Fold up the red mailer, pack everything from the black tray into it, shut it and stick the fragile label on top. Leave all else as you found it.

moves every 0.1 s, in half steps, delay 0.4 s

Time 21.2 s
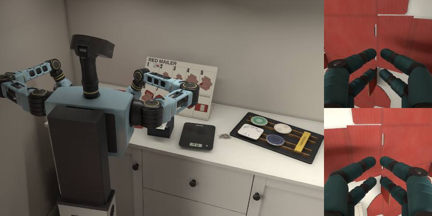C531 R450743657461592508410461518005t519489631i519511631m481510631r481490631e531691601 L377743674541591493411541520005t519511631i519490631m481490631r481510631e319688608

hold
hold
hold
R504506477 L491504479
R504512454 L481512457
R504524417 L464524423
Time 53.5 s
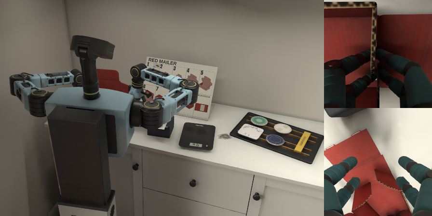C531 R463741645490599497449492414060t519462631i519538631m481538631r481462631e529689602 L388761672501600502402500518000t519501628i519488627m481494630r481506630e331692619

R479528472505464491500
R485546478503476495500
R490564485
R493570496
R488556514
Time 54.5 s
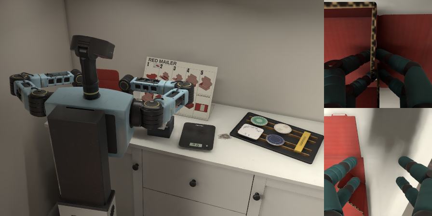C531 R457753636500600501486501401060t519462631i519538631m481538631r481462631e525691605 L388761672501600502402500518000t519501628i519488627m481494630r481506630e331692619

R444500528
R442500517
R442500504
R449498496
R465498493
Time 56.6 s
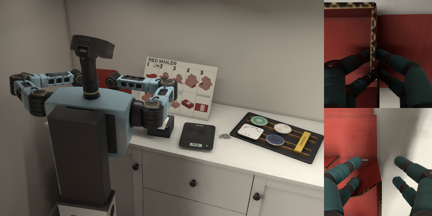C531 R439754646500600502486502401045t519470631i519531631m481531632r481462631e506692613 L388761672501600502402500518000t519501628i519488627m481494630r481506630e331692619

Rt500505500i500494500m500494500
Rt500505500i500494500m500494500
Rt500505500i500494500m500494500
Rt500505500i500494500m500494500
Rt500505500i500494500m500494500
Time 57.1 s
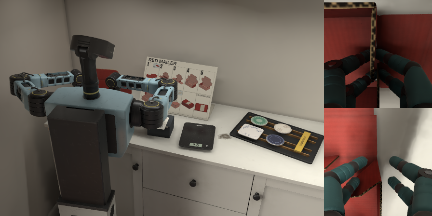C531 R439754646500600502486502401030t519477631i519524631m481523632r481462631e506692613 L388761672501600502402500518000t519501628i519488627m481494630r481506630e331692619

Rt500505500i500494500m500494500
Rt500505500i500494500m500494500
Rt500505500i500494500m500494500
Rt500505500i500494500m500494500
Rt500505500i500494500m500498499
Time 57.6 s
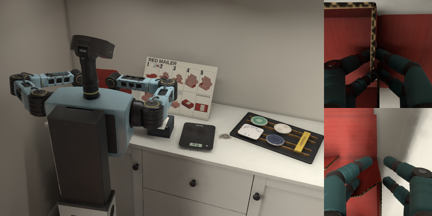C531 R439754646500600502486502401015t519484631i519516631m481515632r481462631e506692613 L388761672501600502402500518000t519501628i519488627m481494630r481506630e331692619

Rt500502499i500497499m500495498r500503500
Rt500506497i500490495m500487494r500513499
Rt500511493i500482489m500479489r500522496
R499500502t500515491i500477485m500474484r500527493
Rt500514492m500479486r500521494
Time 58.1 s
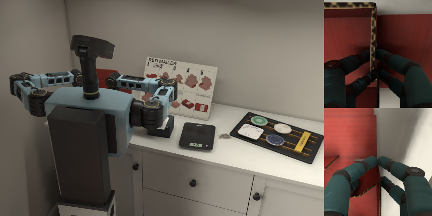C531 R439754646500600502486502401000t519493631i519507632m481509632r481461631e506692613 L388761672501600502402500518000t519501628i519488627m481494630r481506630e331692619

Rt500516493i500476486m500483490r500515496
hold
Rt500516492r500513496
hold
Rm500484489
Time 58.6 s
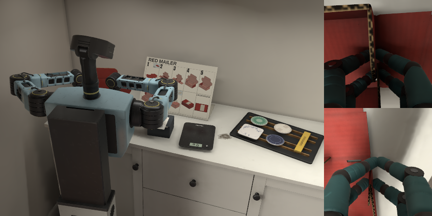C531 R439754646500600502486502401000t519494629i519505630m481497627r481479628e506692613 L388761672501600503402500518000t519501628i519488627m481494630r481506630e331692620

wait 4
R498500503t500512494i500479488m500488492r500511497
R497498505t500498498i500496495m500504499r500504499
R496498507t500485501i500516500m500524504r500496502
R496494507t500480501i500523501m500526503r500493502
R498478503t500482501m500527502r500492502
R502458501m500515500r500494501
R506438501t500496500m500507500r500496501
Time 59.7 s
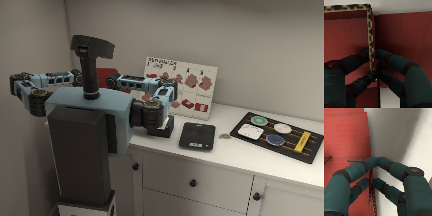C531 R439754646500600502486502401000t519492630i519505630m481500628r481479629e506692613 L388761672501600503402500518000t519501628i519488627m481494630r481506630e331692619

R510430503500504500500
R517442507496516502500
R523460511494528503500r500501500
R534478517492538507500r500502499
R539486520489544507500r500503499e525496493
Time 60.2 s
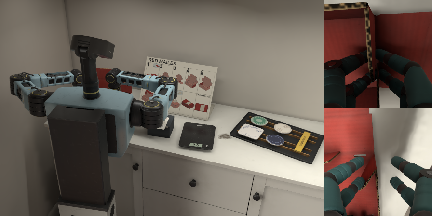C531 R439747647500600502486502401039t519472631i519527631m481528631r481469632e506690613 L388761672501600502402501518000t519501628i519488627m481494630r481506630e331692620

R544492521489546507500
R545492522489548507500
R546492520489548507500
R545492522491548508500
R547492523491548508500
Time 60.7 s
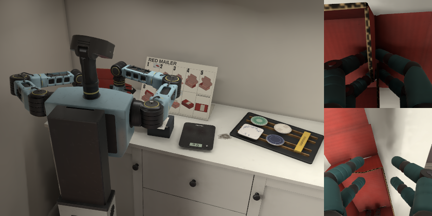C531 R445740649496600498466496406039t519472631i519528631m481528631r481471631e510687612 L388761672501600502402501518000t519501628i519488627m481494630r481506630e331692620

R548494521491548508500
R548494521489548507500
R546494520489548507500
R546496520489548507500
R546498517489548507500
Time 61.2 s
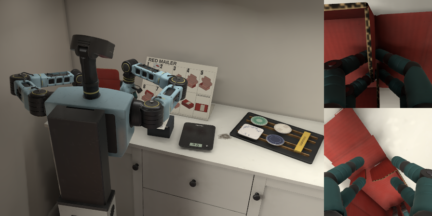C531 R452738653489599494440488421039t519472631i519528631m481528631r481472631e517688609 L388761672501600502402501518000t519501628i519488627m481494630r481506630e331692620

R544502516489548507500e527504486
R542508515491546508500e528504484
R544518516492546509500e533508480
R548526516494546510500
R551538516495548513500
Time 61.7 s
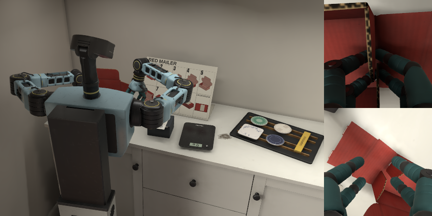C531 R461737656481598491419479446039t519472631i519528631m481528631r481472631e523689606 L388761672501600502402500518000t519501628i519488627m481494630r481506630e331692620

R554546515496548514500
R552552514498548515500
R549554512499546513500
R541548510498538511500
R530540508499530509500
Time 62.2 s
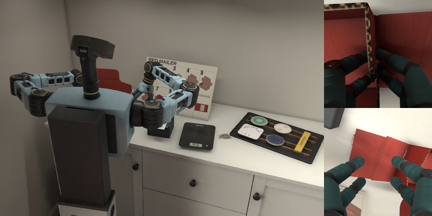C531 R471741660471595494407470479039t519472631i519528631m481528631r481472631e530691602 L388761672501600502402500518000t519501628i519488627m481494630r481506630e331692620

R518524506
R508514502501510503500
hold
hold
hold
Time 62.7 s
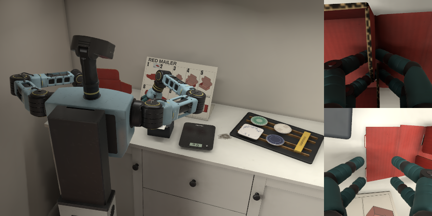C531 R479751663462592502408462505039t519472631i519528631m481528631r481472631e537697595 L388761672501600502402500518000t519501628i519488627m481494630r481506630e331692619

R498504499t500506500i500494500m500495500r500506500 L498520496
R497508498t500512500i500488500m500489500r500512500 L497522498
R498514496500502500500t500512500i500488500m500489500r500512500
R498520496t500511500i500488500m500489500r500512500 L497522498
R498522496t500505500i500494500r500505500
R497522498500502500500t500504500i500495500r500505500
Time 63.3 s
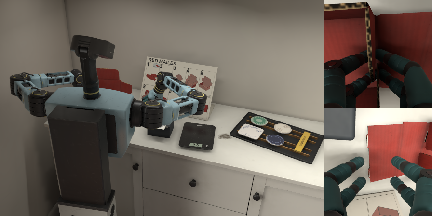C531 R480752663461592504408461507037t519474631i519527631m481527631r481473631e538698594 L388761672501600502402500518000t519501628i519488627m481494630r481506630e331692620

R496526500t500501500i500499500r500501500
R496530500t500504498i500493497m500495498r500506498
R495528501t500501500i500499500m500497500r500502500
R493524500t500503499i500495498m500496499r500504499
R488514500t500505498i500492497m500493497r500508497
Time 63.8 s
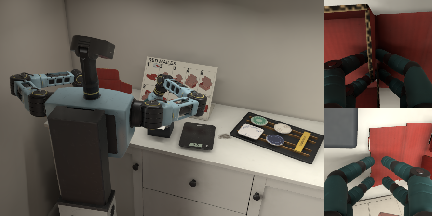C531 R479755662461592504408461508009t519488631i519513631m481514631r481487631e538699593 L388761672501600503402500518000t519501628i519488627m481494630r481506630e331692620

R486510501t500499501i500502501m500500501r500499501
R482504503
R482502503e492494509
R484504504t500497501
R487502502
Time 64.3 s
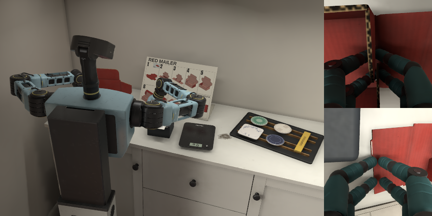C531 R478760662461592504408461508000t519492630i519507629m481508629r481492630e537702594 L388761672501600503402500518000t519501628i519488627m481494630r481506630e331692620

R490496501t500497501r500498501
R493488500r500497501
R493478500499500506500
R495468501500500512500r500499500
R492462502501500519500t500501500r500501500
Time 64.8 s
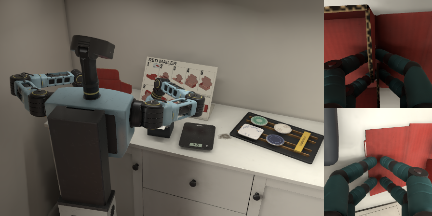C531 R476760663461592504408461509004t519491630i519511631m481510631r481491631e536701595 L388761672501600503402500518000t519501628i519488627m481494630r481506630e331692620

R487458502501500522500
R480458502502500524500
R475458504502500524500
R467464504502500520500
R466468506501500514500
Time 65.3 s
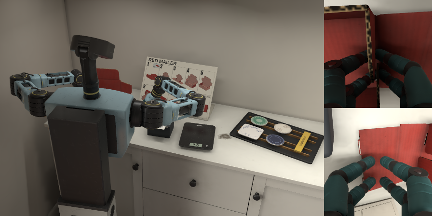C531 R475756663457590504410457508006t519489631i519511631m481510631r481489631e537700594 L388761672501600503402500518000t519501628i519488627m481494630r481506630e331692620

R470478504
R482482503
R500480500500500496500
R519476499499500490500
R541486496500500493500
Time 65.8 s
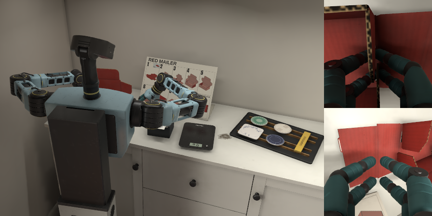C531 R471748663445583506417445508005t519489631i519511631m481510631r481490631e537701593 L388761672501600503402500518000t519501628i519488627m481494630r481506630e331692620

R558504496500500500500
R567534497501500510500
R564558498500500516500e521524468
R549564499500500516500
R531558499501500514500
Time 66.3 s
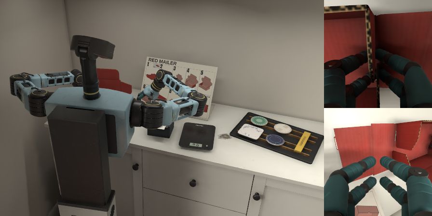C531 R471743663446584506416446508005t519490631i519511631m481510631r481490631e538699593 L388761672501600503402500518000t519501628i519488627m481494630r481506630e331692620

R515538502
hold
hold
hold
hold
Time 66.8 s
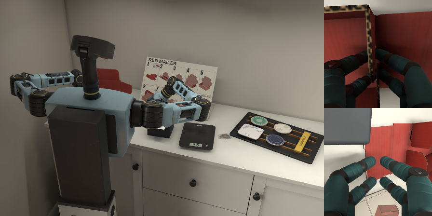C531 R481751662439579506421439508005t519490631i519511631m481510631r481490631e541703588 L388761672501600503402500518000t519501628i519488627m481494630r481506630e331692620

R494504499499500490500
R488506497498500480500
R480510498496500467500
R477512500495500460500
R478520501497500461500
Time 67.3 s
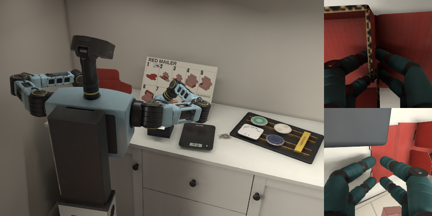C531 R483755662437578506423437507005t519490631i519511631m481510631r481490631e541704587 L388761672501600503402500518000t519501628i519488627m481494630r481506630e331692620

R483524502497500468500
R488524500499500478500
R493520500
R496514500
hold
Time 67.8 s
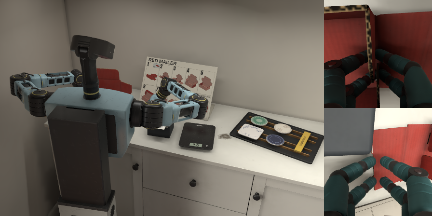C531 R480758662455589504411455509005t519490631i519511631m481510631r481490631e539702591 L388761672501600503402500518000t519501628i519488627m481494630r481506630e331692620

hold
Rr500499500
Rt500499500
Rr500498500
R496502500t500498500
R491502499t500498501
R484502500r500498501
R481502501r500498501
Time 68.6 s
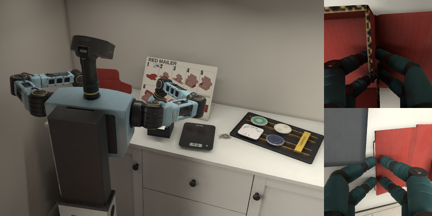C531 R479761662462592504408462509004t519490631i519511631m481510631r481491631e537701593 L388761672501600503402500518000t519501628i519488627m481494630r481506630e331692620

R478502501
hold
R483504502r500501500
hold
Rt500503500 L497522498
Rt500504499
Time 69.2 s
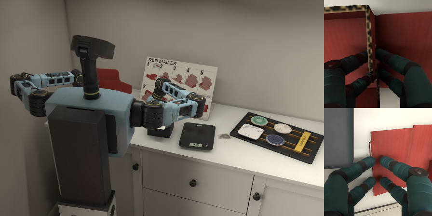C531 R478760662462592504408462509006t519489631i519511631m481510631r481489631e536701594 L388761672501600503402500518000t519501628i519488627m481494630r481507630e331692620

Rt500505499
Rt500506499
hold
Rt500507498
R486500501t500507498
R486492501t500508498
R485480503501502510500
R485472503502502513500t500510497e509494492
R487474502502502513500e508494493
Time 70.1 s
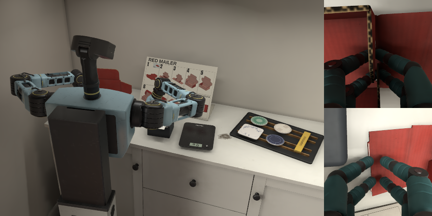C531 R477760662463593503408463509008t519486632i519511631m481510631r481489631e536701595 L388761672501600503402500518000t519501628i519488627m481494629r481507630e331692620

R487484502501500510500t500513496r500503499e505496496
Rt500514495e503496499
Rt499515494r500501500
Rt499515494
R486500504501502503500t499516494
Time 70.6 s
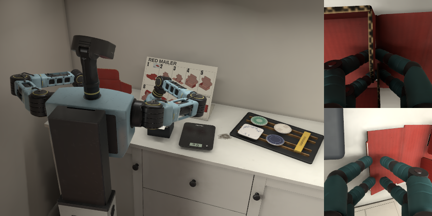C531 R477756662459591504409459509010t519484633i519511631m481510631r481489632e537700594 L388761672501600503402500518000t519501628i519488627m481495629r481507630e331692619

R486500504t500515494
R486498504t500516494
R482488503501502510500t500516493r500499500
R476474505502502517500
R467464504502502524500t499516493
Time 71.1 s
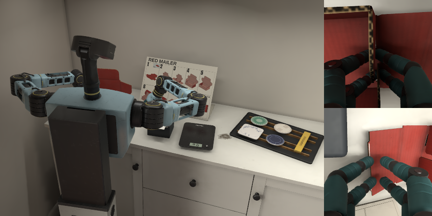C531 R477756662458591503410458508008t519486632i519511631m481510631r481490631e537700594 L388761672500600503402500518000t519501628i519488627m481495629r481507630e331693619

R466460503503502527500t499505498
R468462503503502523500t500493503
R468468503t500490504i500498499
R473478503500500507500
R482484503
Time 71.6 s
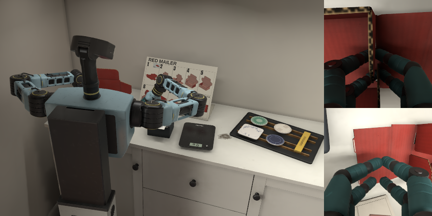C531 R473752662451587504414450508000t518500627i519512632m481510631r481490631e538700593 L388761672501600503402500518000t519501628i519488627m481495629r481507630e331693619

R500482500499500497500
R519476499498500492500
R541486496499500495500
R559504495500500500500
R566534494501500510500
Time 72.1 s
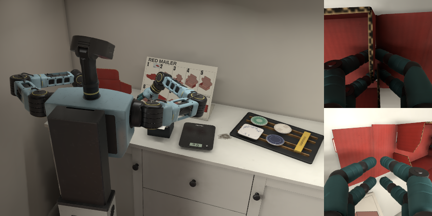C531 R468746663444582505418443508005t518490631i519511631m481510631r481489631e538700593 L388761672501600503402500518000t519501628i519488627m481495629r481507630e331692620

R563556495501500514500
R548564498500500516500
R530558501501500514500
R513540501
hold
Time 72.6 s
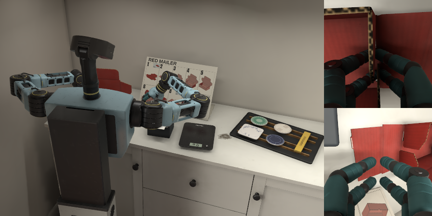C531 R478746662444582506418443508005t518490631i519511631m481510631r481489631e541700590 L388761672501600503402500518000t519501628i519488627m481495629r481507630e331692620

hold
hold
hold
R493502500500500493500 L498524496
R487504502498500483500 L498528496
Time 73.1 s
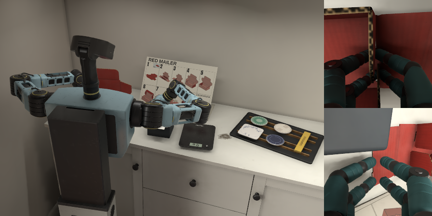C531 R483755661437578506423437508005t518490631i519511631m481510631r481489631e542705587 L388761672501600503402500518000t519501628i519488627m481495629r481507630e331692620

R480506502497500473500e488476525
R477510503497500466500e483474529
R479514504497502466500
R482520503498502471500
R486522504
R491518504499500490500
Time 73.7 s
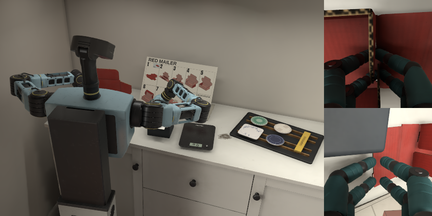C531 R482756661443582505419442508005t518490631i519511631m481510631r481489631e541704588 L388761672501600503402500518000t519501628i519488627m481495629r481507630e331693620

R495514501
hold
hold
hold
hold
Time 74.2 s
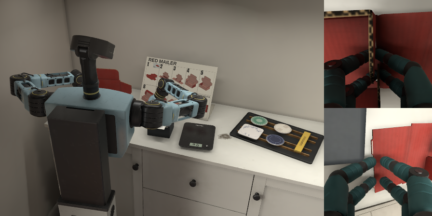C531 R479759662457590505410457510005t518490631i519511631m481510631r481489631e538701592 L388761672501600503402500518000t519501628i519488627m481495629r481507630e331692620

R491502504
R484504504
R478504506
R478504506
R479504504
R482504503r500503499
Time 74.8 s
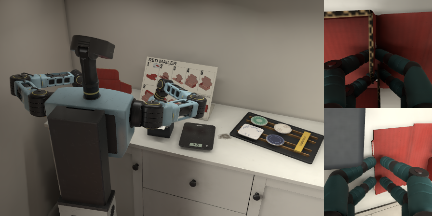C531 R478760662458591504410458509005t518490631i519511631m481510631r481490631e538702593 L388761672501600503402500518000t519501628i519488627m481495629r481507630e331692620

R483498502500498504500
R485490503501498510500i500499500m500498500r500504499
R486480501502498517500t500505498i500494498m500493497r500509497
R487470502501498522500t500508497i500492497m500492497r500513496
R483462502502500524500
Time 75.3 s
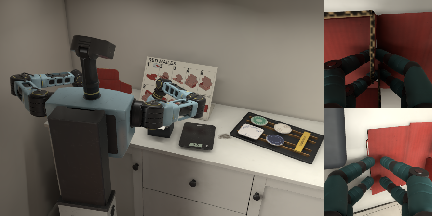C531 R477760662459591505410459510007t518488631i519511631m481510631r481485632e537701594 L388761672501600503402500518000t519501628i519488627m481495629r481508630e331692620

R477458503503500523500
R470458504502498520500t500499501i500506502m500507502r500508498
R464460502502498517500r500512497
R457464503i500505502r500515497
R453470505499498509500r500520495
